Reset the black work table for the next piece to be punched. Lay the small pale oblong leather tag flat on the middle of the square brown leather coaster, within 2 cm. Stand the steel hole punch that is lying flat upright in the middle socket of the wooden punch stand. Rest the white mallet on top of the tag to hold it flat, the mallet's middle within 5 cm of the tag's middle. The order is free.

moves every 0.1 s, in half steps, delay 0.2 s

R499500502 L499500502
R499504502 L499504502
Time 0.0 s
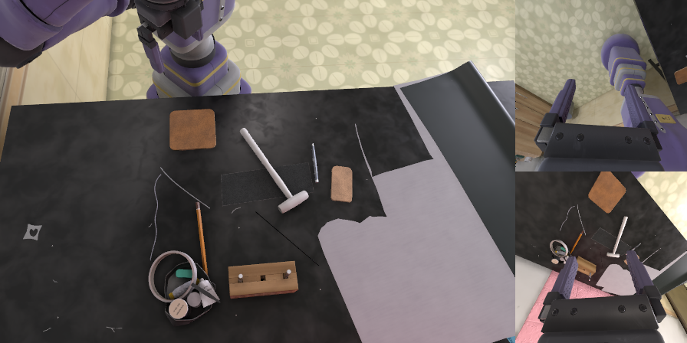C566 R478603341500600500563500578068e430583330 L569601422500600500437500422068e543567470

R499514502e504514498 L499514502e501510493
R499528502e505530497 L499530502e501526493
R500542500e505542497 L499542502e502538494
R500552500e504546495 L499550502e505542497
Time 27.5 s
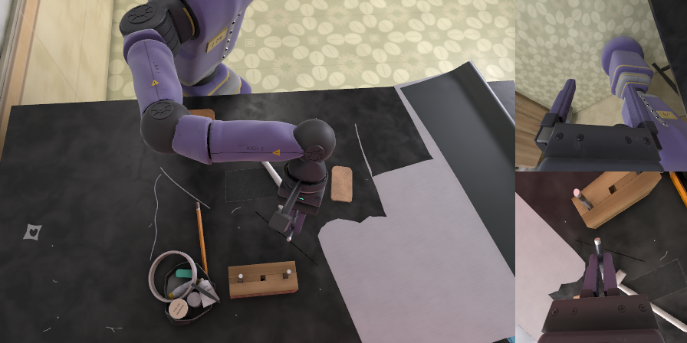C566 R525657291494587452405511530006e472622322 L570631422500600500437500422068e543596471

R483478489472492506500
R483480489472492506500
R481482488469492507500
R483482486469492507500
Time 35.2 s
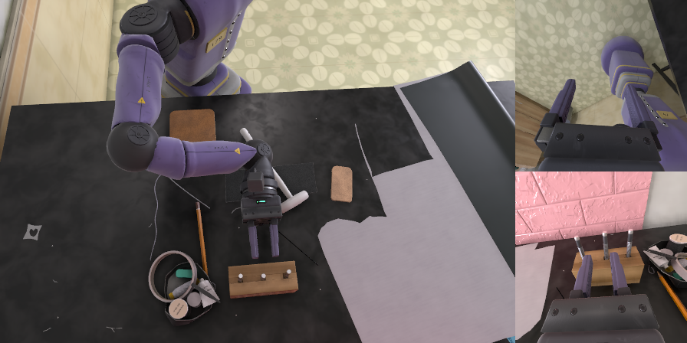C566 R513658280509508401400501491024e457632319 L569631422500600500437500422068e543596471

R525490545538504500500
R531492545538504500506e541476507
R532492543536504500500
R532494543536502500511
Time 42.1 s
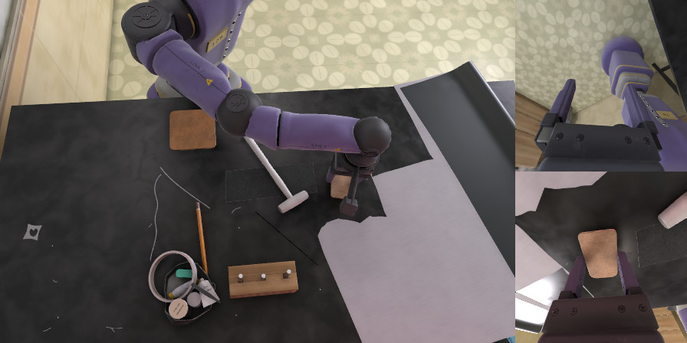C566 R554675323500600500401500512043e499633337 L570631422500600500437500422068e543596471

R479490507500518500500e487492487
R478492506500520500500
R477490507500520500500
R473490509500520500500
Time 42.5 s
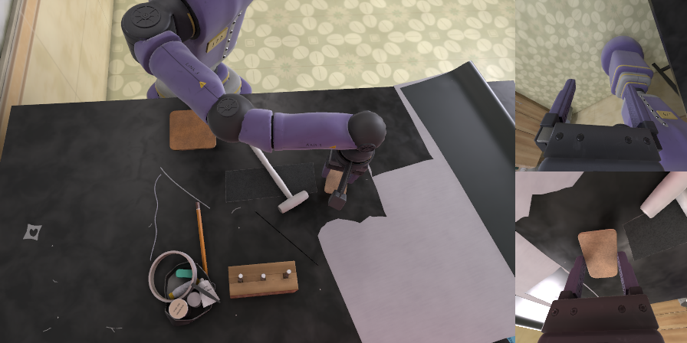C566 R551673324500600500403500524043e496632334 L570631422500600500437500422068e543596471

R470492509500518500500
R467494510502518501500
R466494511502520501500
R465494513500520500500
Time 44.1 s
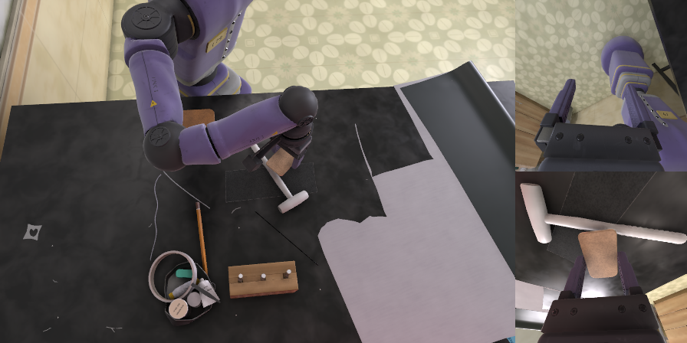C566 R524670333501600500424501565043e470635320 L570631422500600500437500422068e543596471

hold
R499500502
L496494502
Re503492502 L496490502e501488496
R497500500e500488503 L497486500498500499500e501482496
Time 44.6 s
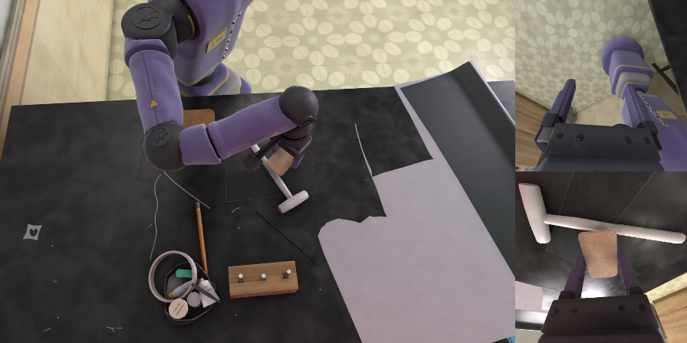C566 R524670334500600500424500565043e470635320 L570631422500600500437500422068e543596471

Re502490504 L497482500e499478494
Re502490504 L496480502e501476493
Re501488506 L497476500e501472493
Re501486506 L499472502e501468493
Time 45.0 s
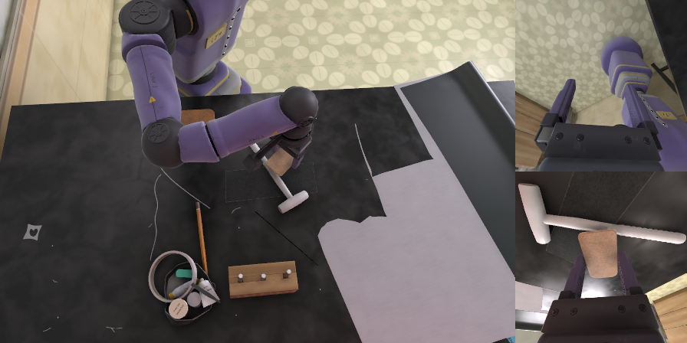C566 R524670334500600500424500566043e470633321 L569628422500600500437500422068e543593471

Re501482506 L498468503e499464492
Re502480507 L496466502e499462492
R497500500e501480508 L497462500e499458492
Re501478508 L497460500e499456492
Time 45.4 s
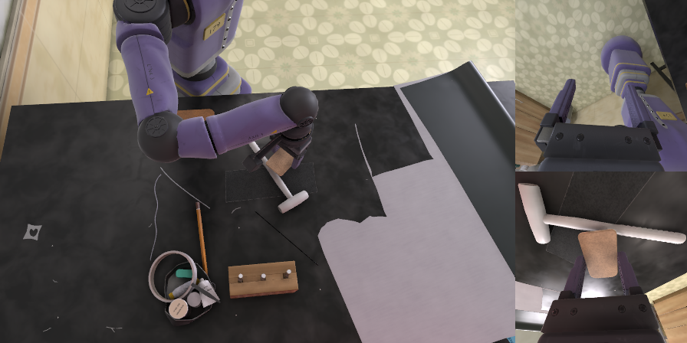C566 R524670334500600500424500565043e469629322 L569621422500600500437500422068e542587471

Re503478510 L497460500e499456492
Re503478510 L497458500e499456492
Re503476510 L497456500e499456492
Re504476511 L497454500e499454492
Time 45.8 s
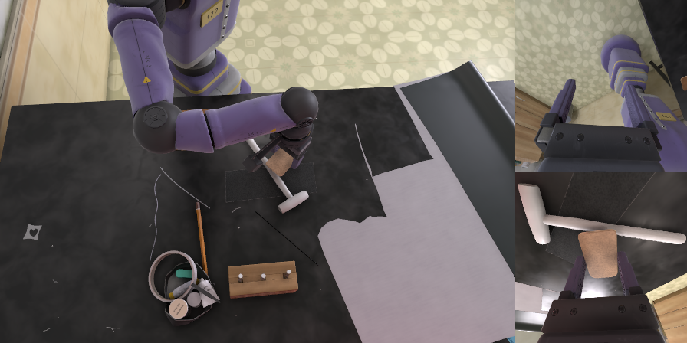C566 R524671333500600500424500565043e468624323 L569613422500600500437500422068e541577471

Re504476511 L499454502e499454492
Re506476512 L499454502e499454492
Re506476512 L497456500e499454492
Re506476512 L497456500e499454492
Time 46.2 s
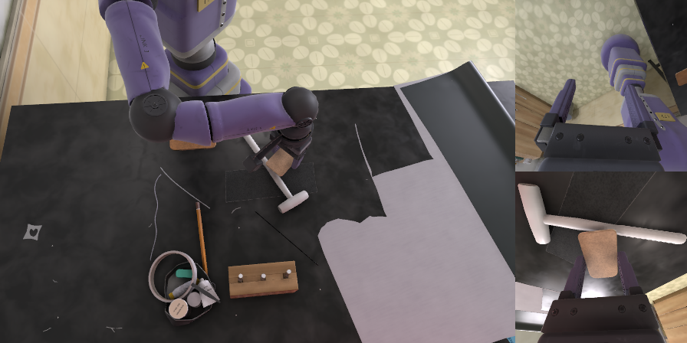C566 R524671333500600500424500565043e468619325 L570603422500600500437500422068e540567470

Re507476513 L496458502e499456492
Re507478513 L496458502e502458491
Re507478513 L497460500e502458491
Re509476515 L497464500e502458491
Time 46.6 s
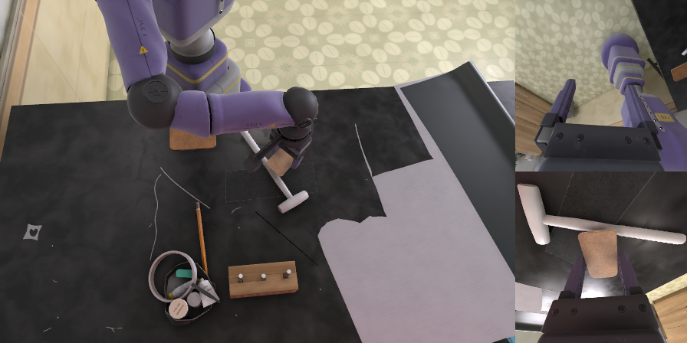C566 R524671333500600501424500565043e469613328 L569593422500600500437500422068e539558470

R497496500e509476515 L497466500e503460492
Re509480515 L497468500e503462492
Re510484513 L497470500e503468492
Re509486512 L497474500e502474491
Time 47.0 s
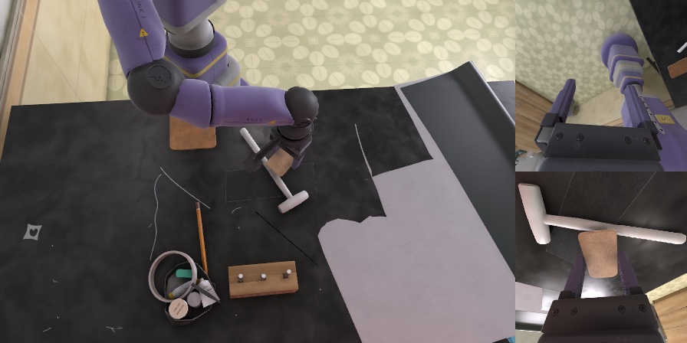C566 R524670333500600501424500565043e470608330 L569586422500600500437500422068e539549469

Re508488509 L497478500e502478491
Re507490508 L496482502e503482492
L496484502e503486492
Le505490491
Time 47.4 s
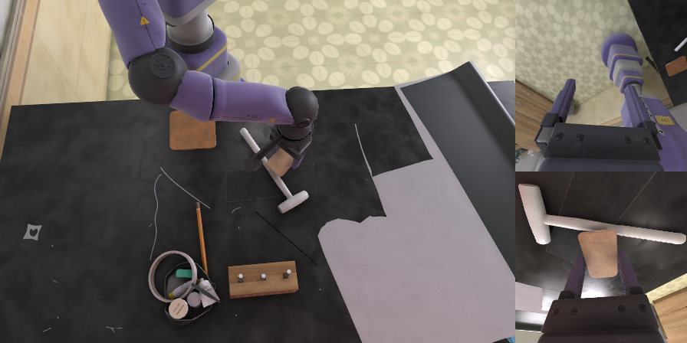C566 R524671333500600501424500565043e471605332 L570580422500600500437500422068e539542469

L497494500
hold
hold
hold
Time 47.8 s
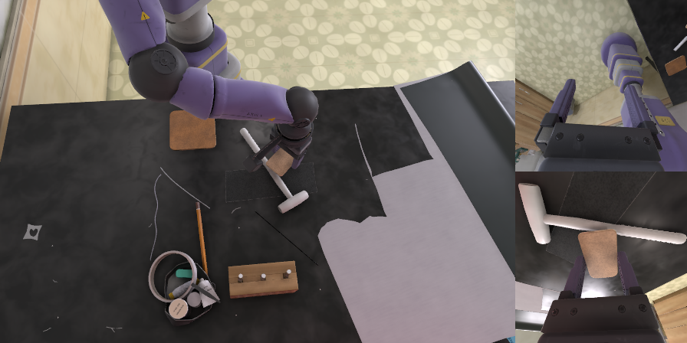C566 R524671333500600500424500565043e471603333 L570579422500600500437500422068e539540469

R493496502500502500500
R488494503500504500500
R479494507500506500500
R473496509500508500500
R463496512500510500500
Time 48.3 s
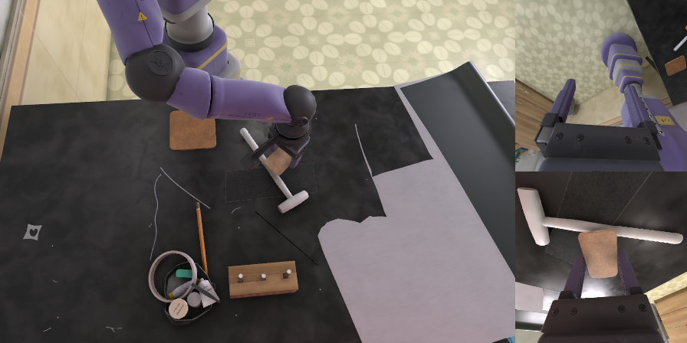C566 R523670334500600500426500567043e470603333 L570579422500600500437500422068e539540469

R456496517500512500500
R451494520500514500500
R447494519500516500500
R445496518500516500500
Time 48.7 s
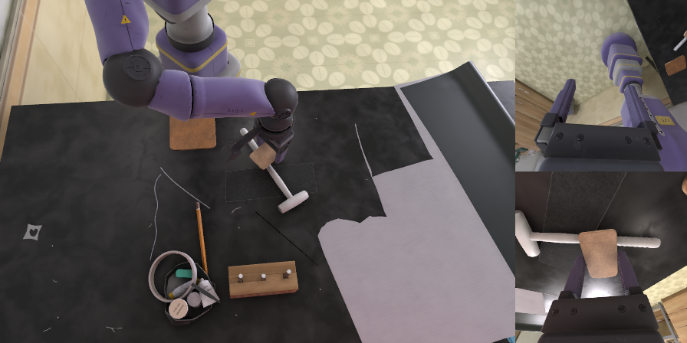C566 R515669337501600500432501573043e463603330 L570579422500600500437500422068e539540469

R445498518502516501500
R447500519502518501500
R448500520502518501500
R450498519500518500500
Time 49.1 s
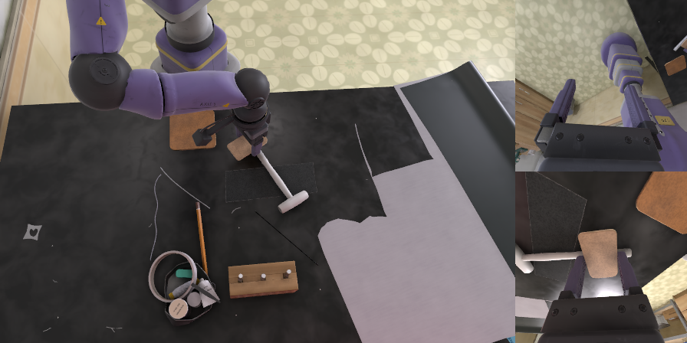C566 R503669341501600500441500581043e453602328 L570579422500600500437500422068e539540469

R452500519500516500500
R456502517502516501500
R459502516502518501500
R462500516499518502500
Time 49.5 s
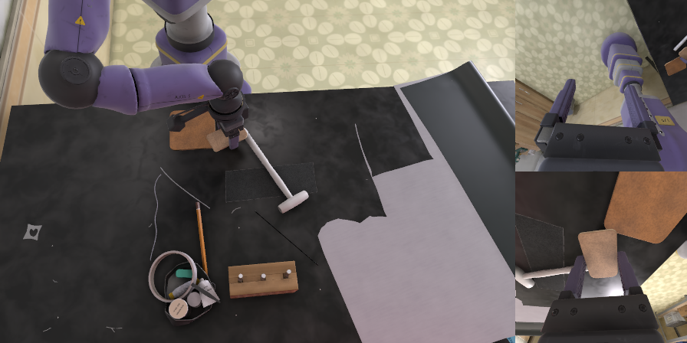C566 R493669344501600500453501588043e443601328 L569579422500600500437500422068e539540469

R463500514499516502500
R466502514502516501500
R467502512500518500500
R470504512500518500500
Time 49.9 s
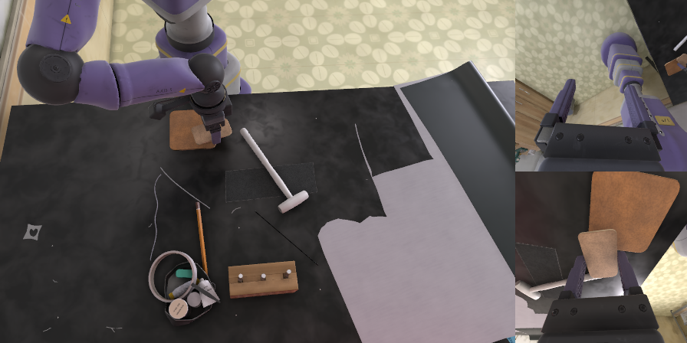C566 R485669347500600500465500594043e437600329 L570579422500600500437500422068e539540469

R474506510500516500500
R477508510502516501500
R479510511502516501500
R481510511500516500500
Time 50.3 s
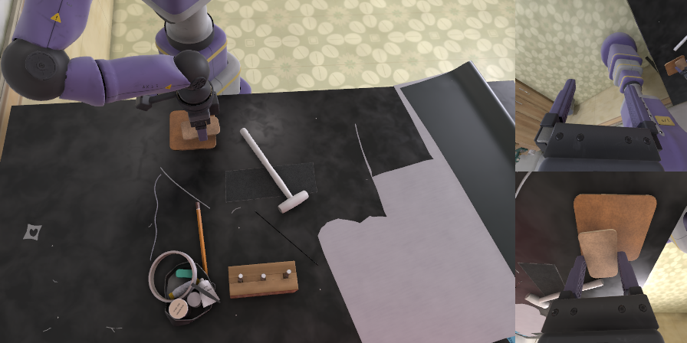C566 R479671350500600500477500597043e432600330 L569579422500600500437500422068e539540469

R484508510500516500500
R488508509500512500500
R491510505
R492508504
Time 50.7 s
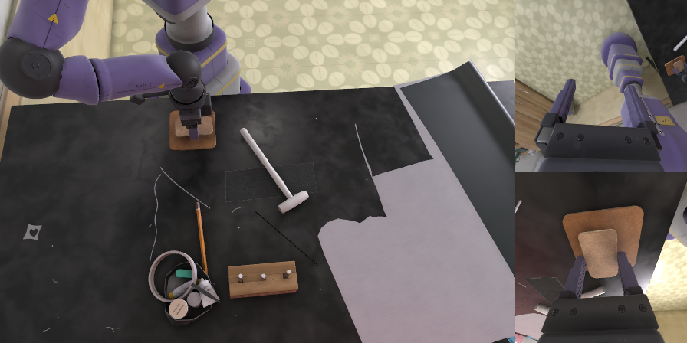C566 R475673352500600500489500599043e430600331 L569579422500600500437500422068e539540469

R496506502
R499504502
R499502502
hold
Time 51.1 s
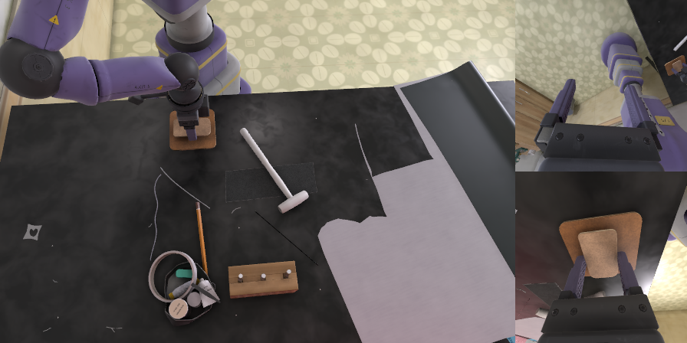C566 R474675352500600500490500600043e429601331 L569579422500600500437500422068e539540469

hold
R499502502
R498504503
R498508506
R499508504
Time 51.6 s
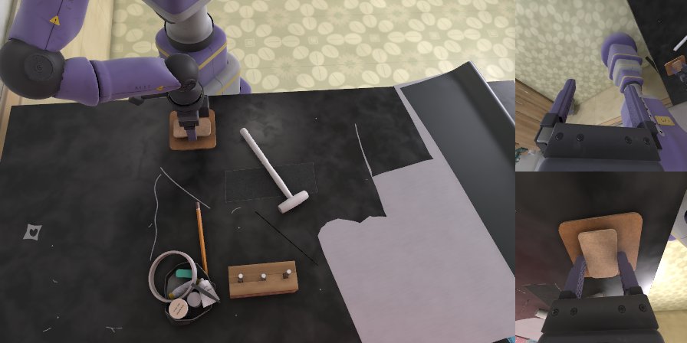C566 R474675352500600500490500600043e430601331 L569579422500600500437500422068e539540469

R499506502
R499504502
hold
hold
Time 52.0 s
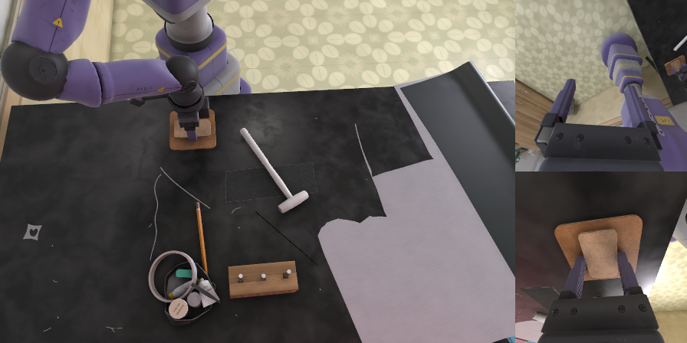C566 R474677353500600500490500600043e430602331 L569579422500600500437500422068e539540469

R499502502498500499514
R499502502498500499511
R499502502500500500500
hold
hold
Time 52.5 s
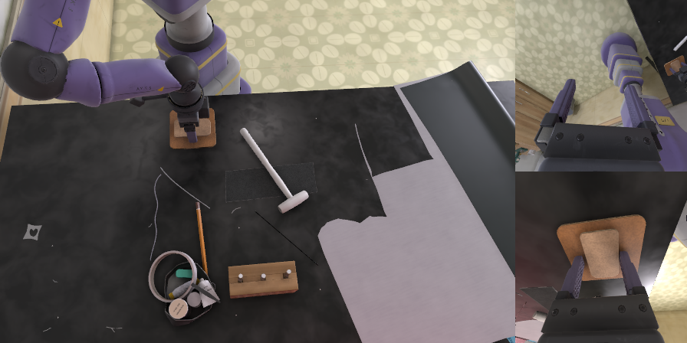C566 R474677353500600500490500600054e430602331 L569579422500600500437500422068e539540469

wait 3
R497498500
R497494500
R499488502
R502482501
R506476499
